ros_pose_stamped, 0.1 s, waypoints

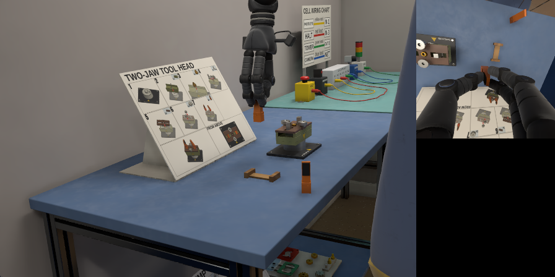R 730 -118 1041, -7 16 -98, -46 87 18, 5, tips 0 -14 176, 15 13 178, -15 14 178. Camera -172 577 1233, 83 -50 -25, -53 -85 -7
pose: {position: {x: 0.7302, y: -0.1175, z: 1.0405}, orientation: {x: 0.237, y: -0.967, z: -0.088, w: 0.017}}
gripper: {position: 0.0049}
thumb: {thumb_x: 0.0000, thumb_y: -0.0139, thumb_z: 0.1761}
index: {index_x: 0.0152, index_y: 0.0133, index_z: 0.1777}
middle: {middle_x: -0.0152, middle_y: 0.0136, middle_z: 0.1781}

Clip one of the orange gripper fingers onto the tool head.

pose: {position: {x: 0.7453, y: -0.1824, z: 1.0407}, orientation: {x: 0.233, y: -0.968, z: -0.087, w: 0.019}}
gripper: {position: 0.0000}
thumb: {thumb_x: 0.0000, thumb_y: 0.0039, thumb_z: 0.1673}
index: {index_x: 0.0152, index_y: -0.0004, index_z: 0.1719}
middle: {middle_x: -0.0152, middle_y: -0.0024, middle_z: 0.1711}
